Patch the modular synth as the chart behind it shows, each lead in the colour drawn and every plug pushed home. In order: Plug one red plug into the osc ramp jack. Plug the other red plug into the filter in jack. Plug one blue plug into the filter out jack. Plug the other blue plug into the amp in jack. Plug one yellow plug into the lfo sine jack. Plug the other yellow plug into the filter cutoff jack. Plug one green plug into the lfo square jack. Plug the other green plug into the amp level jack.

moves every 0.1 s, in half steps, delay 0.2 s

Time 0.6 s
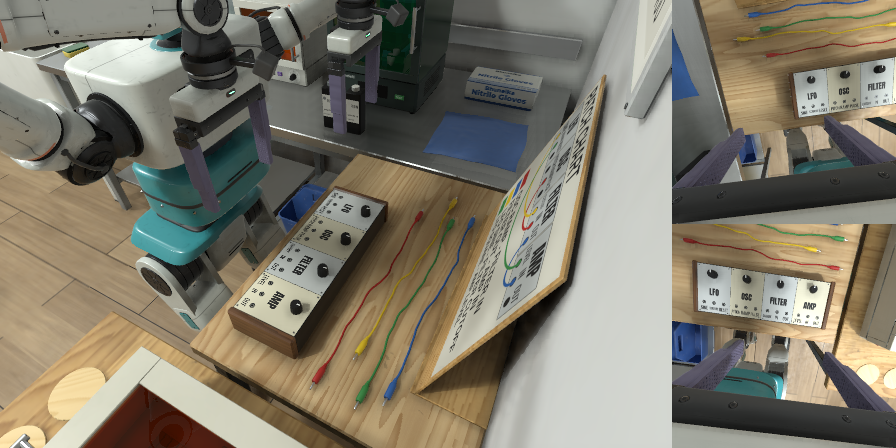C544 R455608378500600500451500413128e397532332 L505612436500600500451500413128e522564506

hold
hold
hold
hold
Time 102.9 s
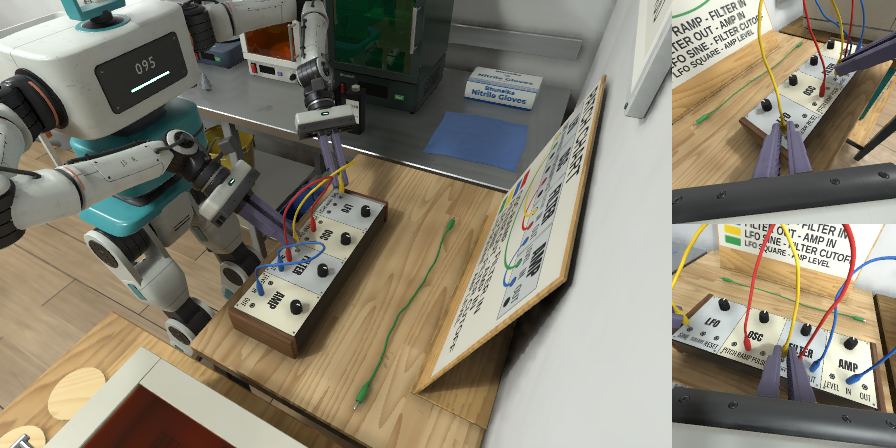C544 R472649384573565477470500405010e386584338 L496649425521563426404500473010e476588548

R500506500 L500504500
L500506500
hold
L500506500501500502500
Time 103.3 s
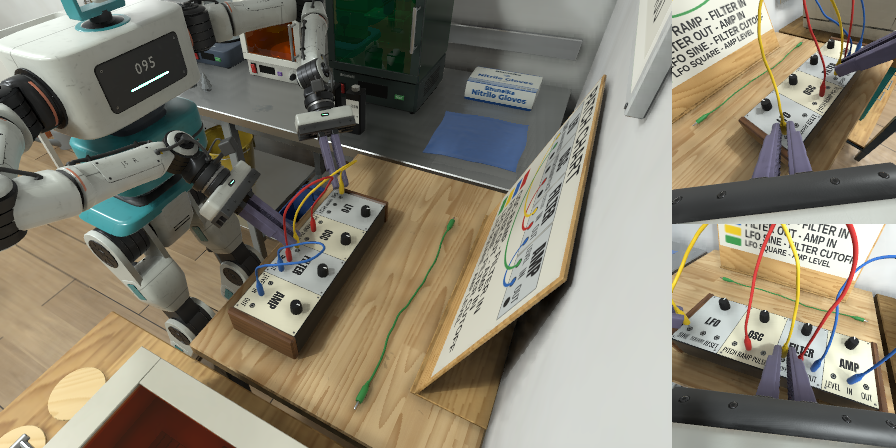C544 R472650385573565477470500405010e386585338 L496649425521563425404500473010e476589548

hold
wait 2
L501502502
L502500499
L502498499
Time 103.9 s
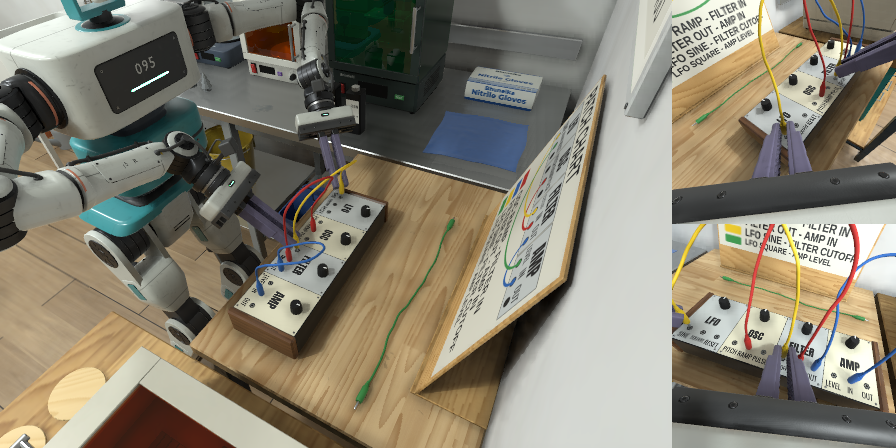C544 R472650385573565477470500405010e386585338 L496649425521563425404500473010e476589548

L502496499
L500494500
hold
L498498501
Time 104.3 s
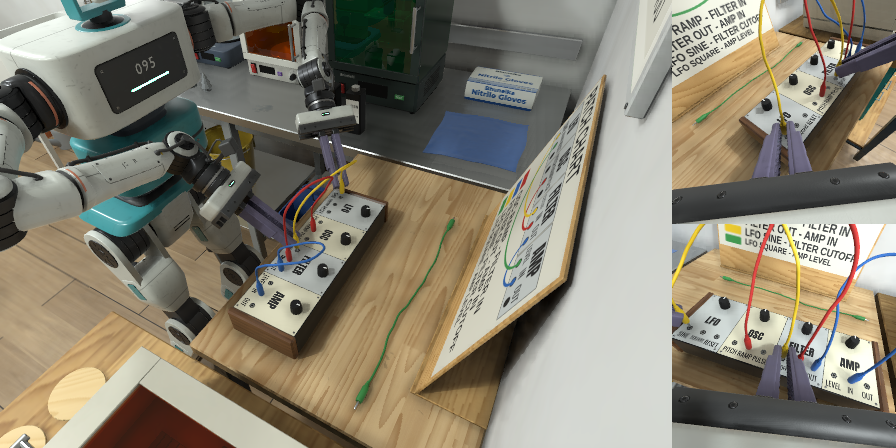C544 R472650385573565477470500405010e386585338 L496649425521563426404500473010e476588548

L497500502
L497500502
hold
hold
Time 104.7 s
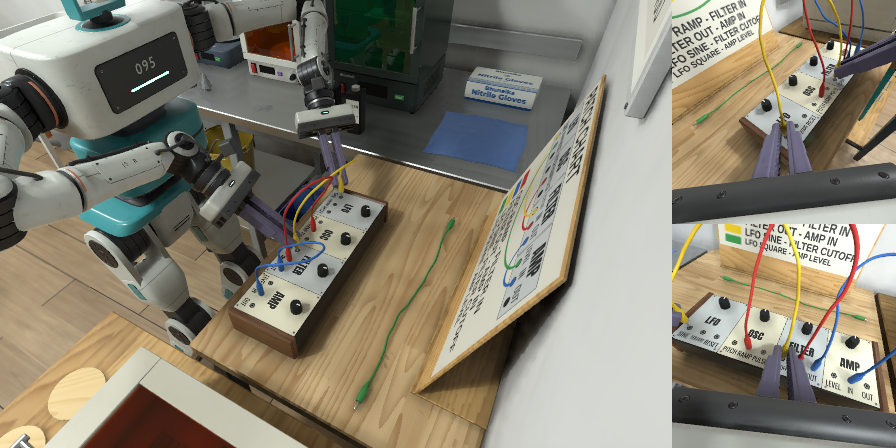C544 R472650385573565477470500405010e386585338 L495648425521563425404500473010e476588548

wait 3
L502502499
L502504499
L500506500
L498506501
L500506500
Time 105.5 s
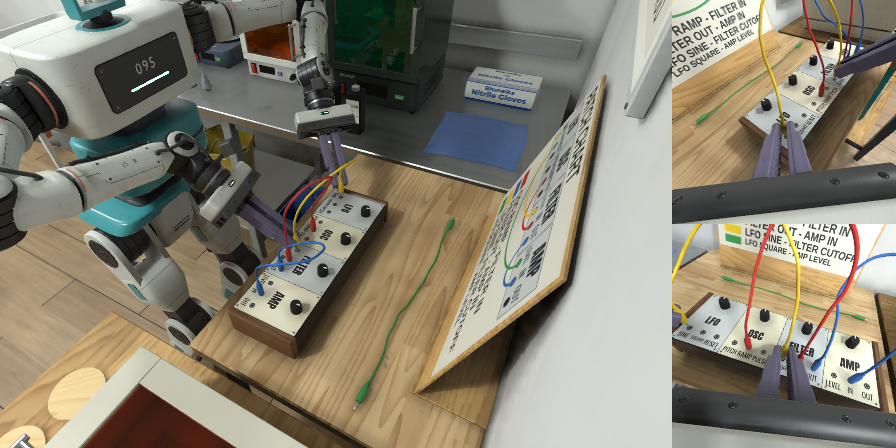C544 R472650385573565477470500405010e386585338 L495648425521563425404500473010e476588548

L500506500
L500506500
hold
hold
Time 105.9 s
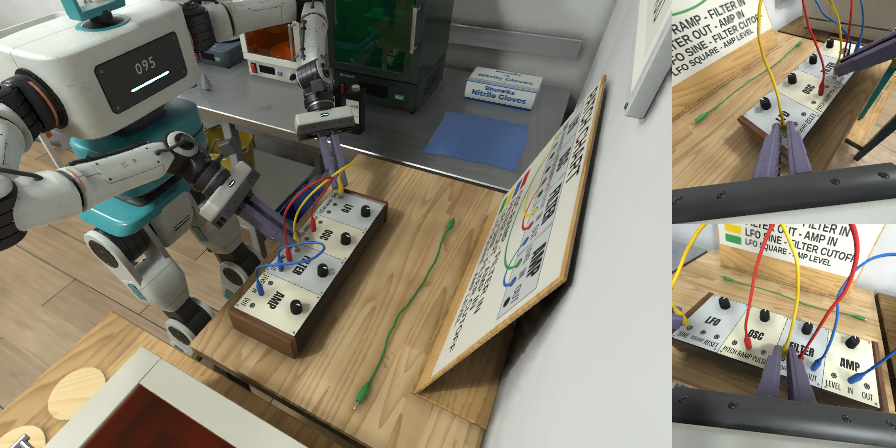C544 R472650385573565477470500405010e386585338 L495650425521563425404500473010e476589548

R502502499 L500504500500500500500
R502504499 L501508502
R502508499 L501510502
R502512499 L500512500
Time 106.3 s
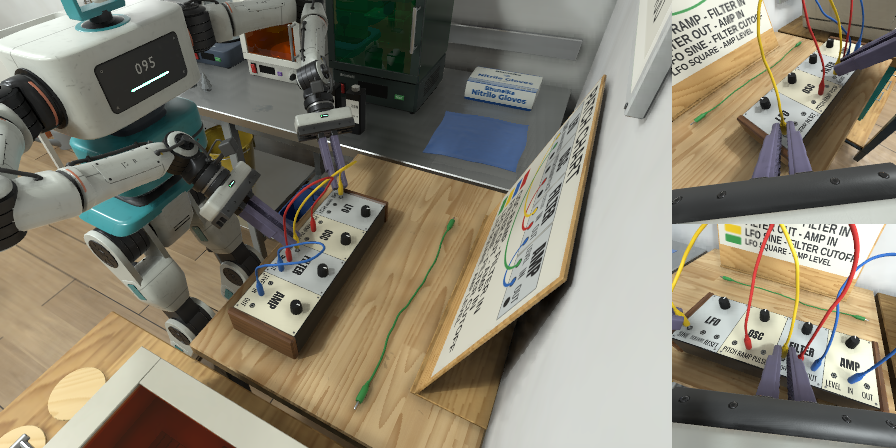C544 R472650385573565477470500405010e386585338 L495650425521563425404500473010e476589548

R503512498 L500512500
R503510498 L500512500
R502512499 L500514500
R502514499 L500518500
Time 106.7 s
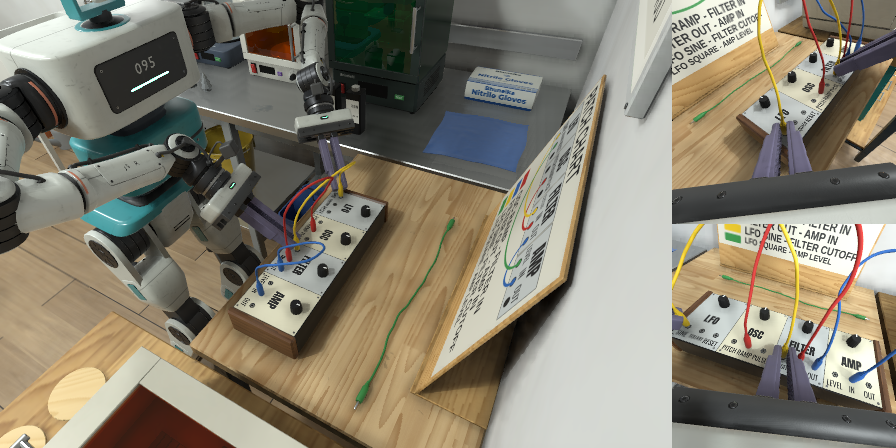C544 R472651385573565477470500405010e387586338 L495651425521562425404500473010e476590548

R502516499 L500520500
R503518498 L500520500
R501518497 L500518500
hold
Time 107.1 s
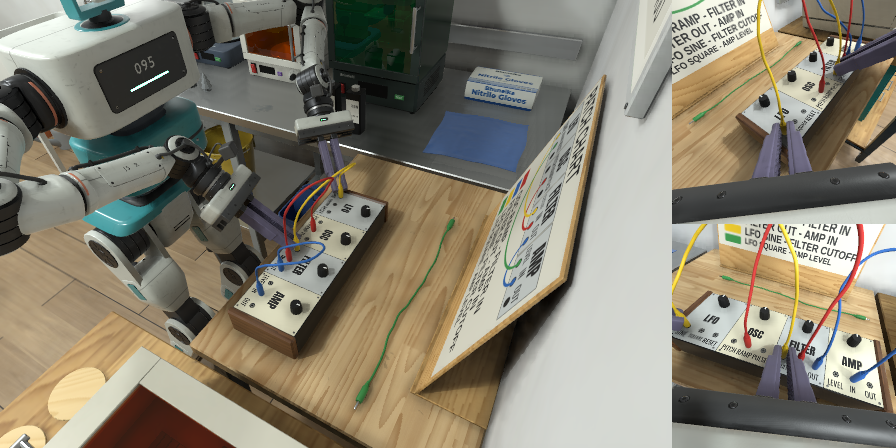C544 R472652385573564477470500405010e387587338 L495652425521562424404500473010e476591548

R501512497
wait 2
R501508497 L500510500
R501506497 L500508500
R501502497 L500504500
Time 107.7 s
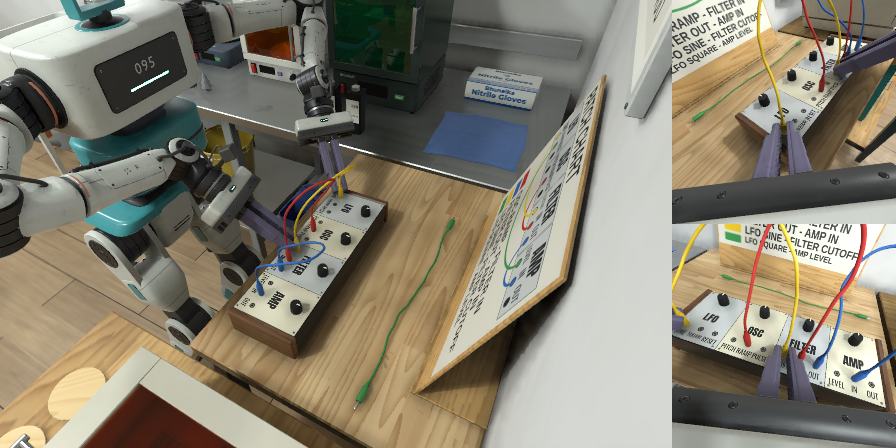C544 R472653385573564477470500405010e386588338 L495653425521562424404500473010e476591548

R501500497499500503500 L499502498
R501496497e504488502 L502498499
R501494497 L502496499
hold
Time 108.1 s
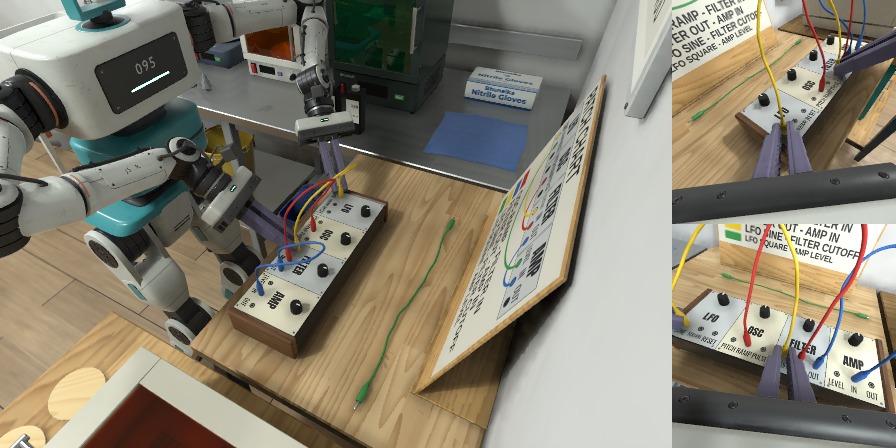C544 R472653385573565478470500404010e386587338 L495653425521563425404500473010e476591548

hold
R501494497499500498515 L502496499499500498514
R501494497499500498507 L502496499499500498510
hold
hold
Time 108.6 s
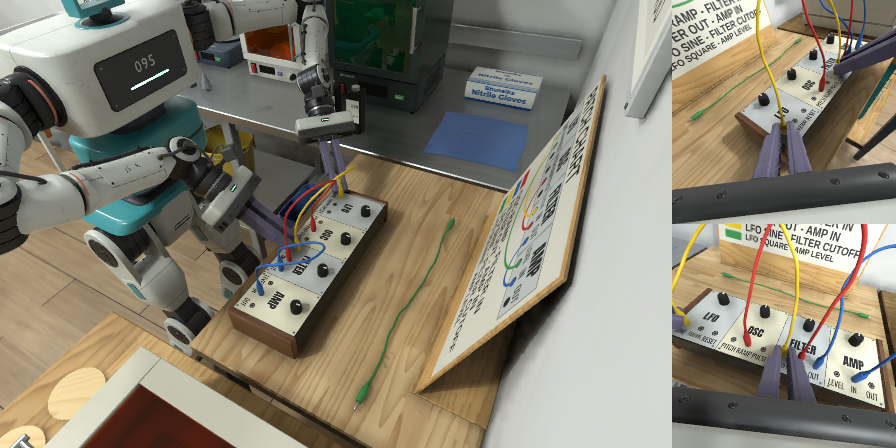C544 R472653385572565478471500404010e386586338 L495653425521563425404500473010e476590548

hold
hold
hold
R501500502
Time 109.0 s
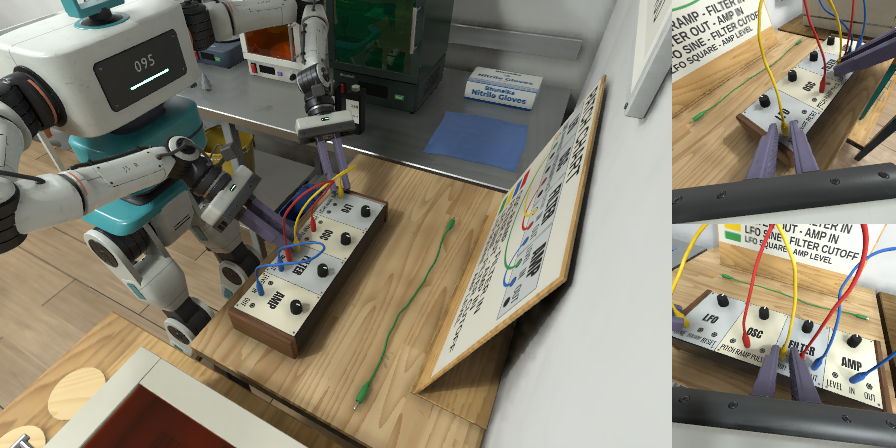C544 R472652384573565478470500404017e386586338 L495652425521563425404500473020e476590548

L500500500
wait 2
R487488505 L497490511
R474474510 L493480525
R463462512498498501500 L488470539
